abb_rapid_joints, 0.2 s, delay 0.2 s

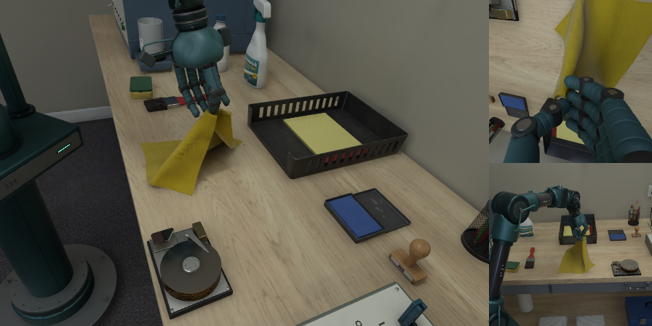R joints -9 24 84 3 57 -136, 651 94 168, 25 1 -97, -77 61 -19, 0, tips 0 -9 143, 35 1 145, 12 4 147, -12 1 146, -35 0 145. Camera 897 -433 483, -23 75 -62, 93 36 9
MoveAbsJ [-9.5,24.3,84.3,2.9,56.7,-136.0], vmax, fine, tool0;
g_MoveTo 0.0;
Set_thumb [0.0,-9.2,142.7];
Set_index [34.5,0.6,145.1];
Set_middle [11.5,3.8,146.7];
Set_ring [-11.5,0.8,145.6];
Set_little [-34.5,-0.4,145.1];

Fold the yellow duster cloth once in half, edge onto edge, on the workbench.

MoveAbsJ [-10.2,24.5,84.9,4.4,55.8,-136.6], vmax, fine, tool0;
g_MoveTo 0.1;
Set_thumb [0.0,-5.2,141.3];
Set_index [34.5,0.3,145.0];
Set_middle [11.5,0.6,145.6];
Set_ring [-11.5,-0.7,144.9];
Set_little [-34.5,-0.8,145.0];
